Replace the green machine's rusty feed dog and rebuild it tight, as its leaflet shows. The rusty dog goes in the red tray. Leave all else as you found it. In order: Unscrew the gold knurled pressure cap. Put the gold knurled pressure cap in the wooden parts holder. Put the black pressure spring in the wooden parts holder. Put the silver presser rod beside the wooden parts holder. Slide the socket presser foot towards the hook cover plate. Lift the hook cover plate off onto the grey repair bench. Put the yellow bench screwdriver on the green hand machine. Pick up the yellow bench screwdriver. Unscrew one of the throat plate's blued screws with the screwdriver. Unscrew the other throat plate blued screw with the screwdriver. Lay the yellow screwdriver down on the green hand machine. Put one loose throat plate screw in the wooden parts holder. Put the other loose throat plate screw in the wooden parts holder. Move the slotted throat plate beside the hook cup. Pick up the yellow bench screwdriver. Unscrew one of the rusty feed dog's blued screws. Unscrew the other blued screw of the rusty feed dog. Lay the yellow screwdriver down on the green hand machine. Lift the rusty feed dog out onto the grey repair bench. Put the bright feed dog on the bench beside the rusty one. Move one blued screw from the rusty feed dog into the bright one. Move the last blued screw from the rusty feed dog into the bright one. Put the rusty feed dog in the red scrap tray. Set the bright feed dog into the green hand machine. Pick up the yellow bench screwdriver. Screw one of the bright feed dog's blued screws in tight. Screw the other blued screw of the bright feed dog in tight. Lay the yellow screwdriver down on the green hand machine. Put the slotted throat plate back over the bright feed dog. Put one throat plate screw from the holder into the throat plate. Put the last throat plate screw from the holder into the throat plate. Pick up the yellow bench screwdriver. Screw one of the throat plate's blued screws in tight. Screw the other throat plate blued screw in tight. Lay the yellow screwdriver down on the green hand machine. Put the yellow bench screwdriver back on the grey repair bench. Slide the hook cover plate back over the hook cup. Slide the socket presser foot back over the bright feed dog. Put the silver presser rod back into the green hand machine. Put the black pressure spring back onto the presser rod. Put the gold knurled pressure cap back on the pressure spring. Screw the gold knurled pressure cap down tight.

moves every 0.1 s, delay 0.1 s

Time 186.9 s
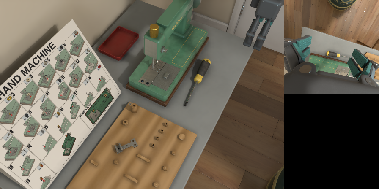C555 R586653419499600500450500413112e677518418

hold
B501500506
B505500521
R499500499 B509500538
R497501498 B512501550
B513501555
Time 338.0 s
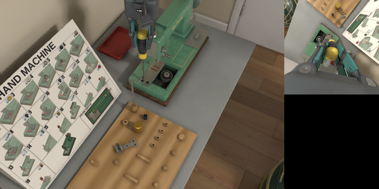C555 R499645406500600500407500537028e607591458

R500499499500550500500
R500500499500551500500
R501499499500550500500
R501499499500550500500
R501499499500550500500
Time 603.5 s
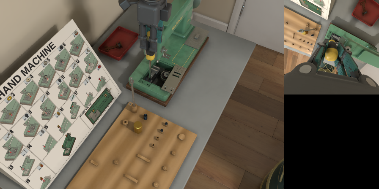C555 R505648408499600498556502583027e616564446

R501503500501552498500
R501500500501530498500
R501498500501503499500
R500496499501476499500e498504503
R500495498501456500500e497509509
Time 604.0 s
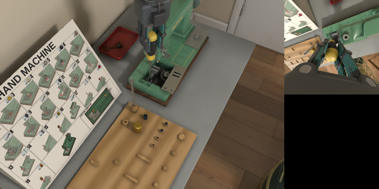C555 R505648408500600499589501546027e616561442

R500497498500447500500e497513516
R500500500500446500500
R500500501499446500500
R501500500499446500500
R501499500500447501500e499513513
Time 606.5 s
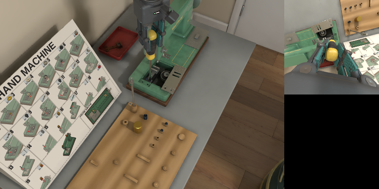C555 R505649409500600501410500457027e612584461

R501501499500534500500
R501500499500546499500
R501500498500551499500
R501500498500552499500
R501501498500551499500
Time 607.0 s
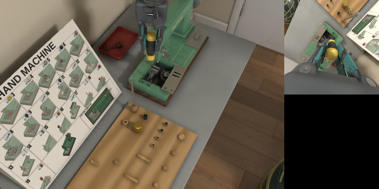C555 R505649408500600500406500533027e613578459

R500501499500551499500e502486488
R500501499500552499500
R500501499500552499500
R499501499500552499500
R499501500500554499500
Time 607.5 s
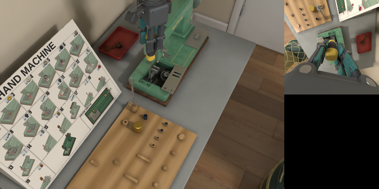C555 R505649408500600500476500597027e614571453

R500501500500554499500e502484484
R500501500501553499500
R500501500501554499500
R500501500501554498500
R501501501501552498500
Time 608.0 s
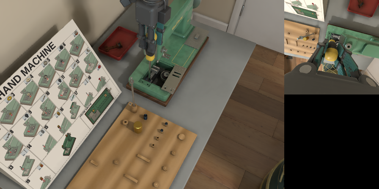C555 R505649408499600499572501569027e616563444

R501498501501530499500
R501496500501502499500
R501494499501475499500e498503503
R500495497501456499500e497509509
R500497497500448500500e497514515
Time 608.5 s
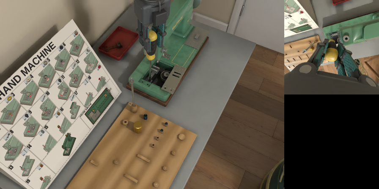C555 R505647408500600500579500561027e616562444

R500499499499446500500
R500499501499446500500
R501500501500445501500
R501500500500447501500e499511513
R500499501500449500500
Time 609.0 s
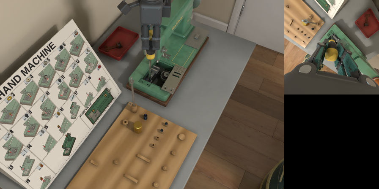C555 R505647408500600500487500599027e615571453

R500500501500449500500
R500501501500448500500
R500500501499448500500
R500499500500448500500
R499499500500448501500
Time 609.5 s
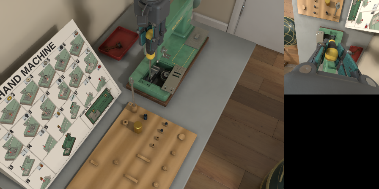C555 R505647408501600500410501543027e613579459

R500500501500449500500e498510506
R500500501500454500500
R499500499500462500500
R499500499500472500500
R500499500500483501500
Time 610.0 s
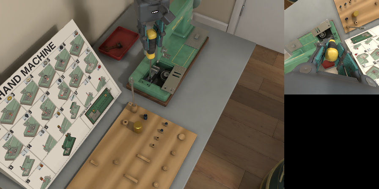C555 R505647408501600501408501460027e612584461

R501499500500491500500
hold
hold
hold
hold
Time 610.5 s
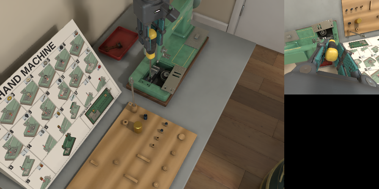C555 R505647408500600501414501449027e612584461

R500501500500503501500
R500503500500505500500
R500503500
R500503500500503500500
R501502500500510500500
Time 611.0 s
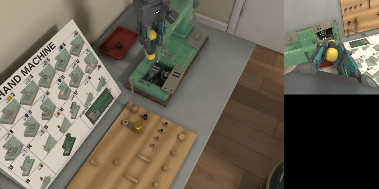C555 R504649409500600501411501454027e612585462

R501501500500520500500
R501501499500531500500
R501501499500540500500
R501500498500543500500
R501500498500544500500e502487492
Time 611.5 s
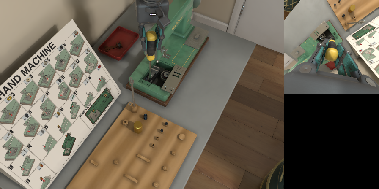C555 R505649409500600500400500507027e613581460

R500500498500544499500
R500500499500544499500
R500500499500544499500
R500501499500544500500
R500501499500544499500
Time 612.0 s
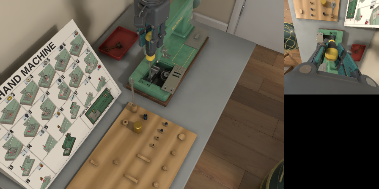C555 R505649408500600500440500580027e614575456

R499501499500544499500e501487487
R499501499500545499500
R500501499500544499500
R500501500500544500500
R500501501500544499500
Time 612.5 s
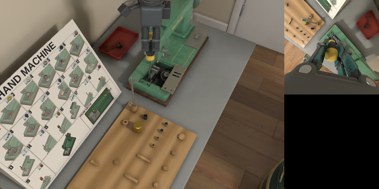C555 R505649408500600499521501598027e615568450

R500501501501544499500
R500501500501544499500
R501501500501544499500e502485482
R502501501501542499500
R501501501501525499500
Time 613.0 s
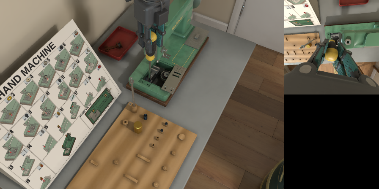C555 R505649408499600498587502549027e617561443

R500501500501508498500
hold
R501501500501500499500
hold
hold
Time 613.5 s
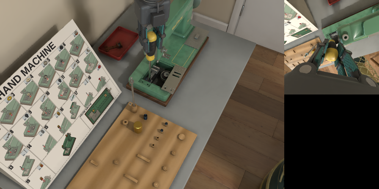C555 R505649408498600499594502534027e617560442

R500498501500495498500
R500495501501488499500
R500494498501471499500
R500495496500454499500
R500499497500447500500
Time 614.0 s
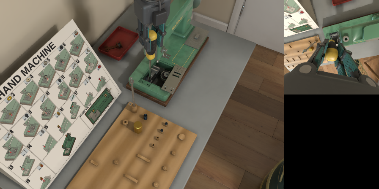C555 R505647408500600500578500563027e615564445

R500500500500446501500e498513515
R501499501499446501500
R501498500499446500500
R500500501500448500500
R500500500500448500500
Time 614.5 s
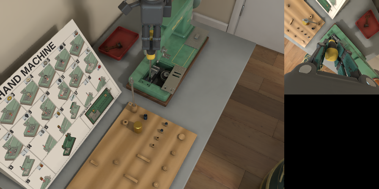C555 R505647408501600500485500599027e614572454

R501500500500448501500e497511509
R500499501500449501500
R500499500500448500500
R499500501500448500500
R499500501500449500500
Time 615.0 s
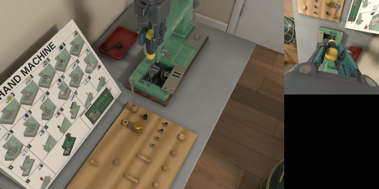C555 R505647408500600500409500541027e613579459

R500500501500449500500
R500500500500454501500
R499500500500462500500
R499499500500473500500
R500500499500484500500
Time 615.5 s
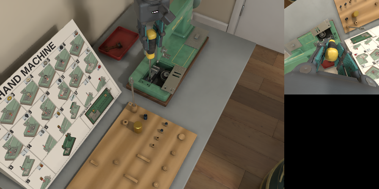C555 R504647409500600500409500459027e612585462

R500500499500492500500
R500499500
hold
hold
hold
R501501499500503500500
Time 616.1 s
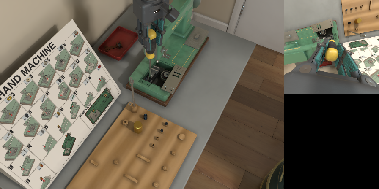C555 R504647409500600500414500449027e612585462

R501502499500505500500
R500503500
R500502500500503500500
R501502499500510500500
R501502499500520500500e502493497
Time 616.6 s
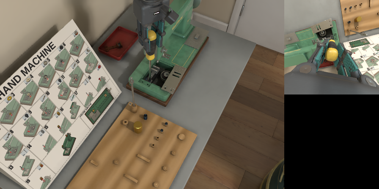C555 R504649409500600500410500457027e612585462

R501501499500531500500
R501500499500540500500
R500500499500543500500
R500500499500544499500
R500500499501544499500
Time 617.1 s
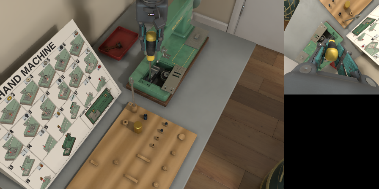C555 R505649408500600500403500523027e613580459

R501500498501542500500
R500499500500485500500
hold
hold
hold
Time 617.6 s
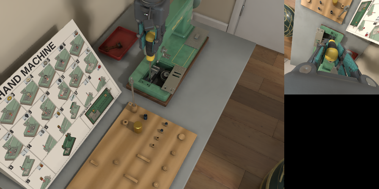C555 R505649408500600500406500535027e613580459

hold
R501500499500508500500
R501501500500516500500
R501501499500518500500
R501501499500519500500
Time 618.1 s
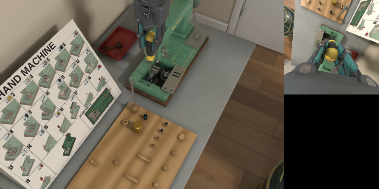C555 R505649408500600500413500549027e613579459

R500501499500520500500
R500501500500520499500
R500501500500520499500
R501501499500519500500e501493495
R501501499500513500500
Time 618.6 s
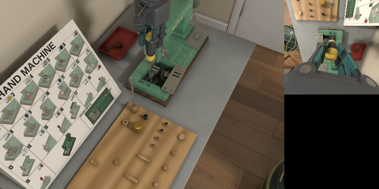C555 R505649408500600500435500576027e614576457

hold
hold
R500501500500508499500
R500501499500515499500
R500501499500518499500
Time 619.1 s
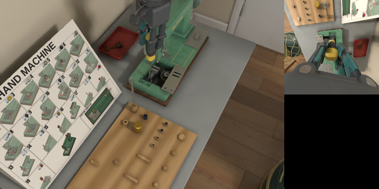C555 R505649408499600500447500584027e614575456

R500501499500517499500
R501501499500511500500
hold
R500501500
R499501500499502499500
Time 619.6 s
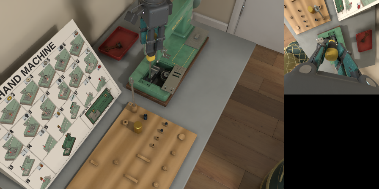C555 R505649408499600501462499593027e614573455

hold
hold
R501501499500496500500
R500500500500492500500
R500498500499494499500
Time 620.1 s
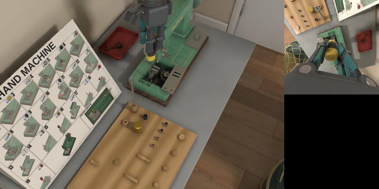C555 R505649408499600501459499591027e614574455

R500495500
R501494499500499500500
R501494499
R500497500
hold
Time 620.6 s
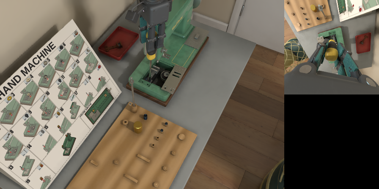C555 R505647408500600500455500589027e614574455

hold
hold
R499499501500482500500
R497499502500463500500
R497500502500457501500
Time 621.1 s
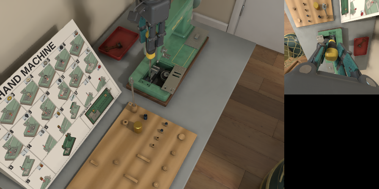C555 R505647408500600500432500573027e613576457

R497499502500456501500e498510506
R497498502500457500500
R497499502500457500500
R496500502500456500500
R497500502500458500500
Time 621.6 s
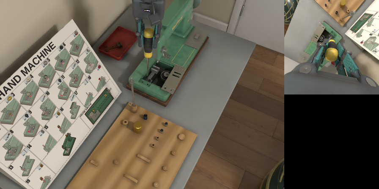C555 R503647410500600500400500498027e612583460

R497499501500462501500
R497499501500468501500
R499500501500478500500
R499499500500487500500
hold
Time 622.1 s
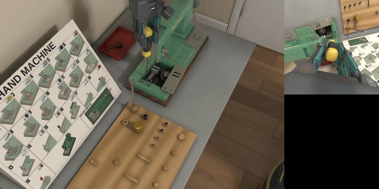C555 R501647410500600500414500449027e611587461

R501499499500499500500
hold
R500500500
R500500500500498500500
R500501499500488500500
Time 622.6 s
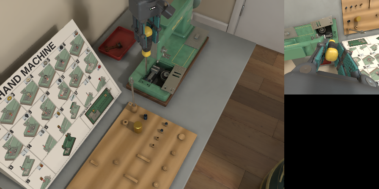C555 R501647410500600500415500447027e611587461

R500502500500479500500
R500503500500485500500
R501503499500497500500
R501502499500509500500
R501502500500520500500e501493498
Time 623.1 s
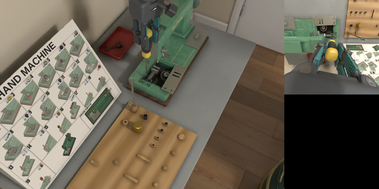C555 R502648410500600500424500435027e610588462

R500502500500533499500
R501502499500544499500
R501502499501550499500
R501502499500552499500
R501502499500552499500
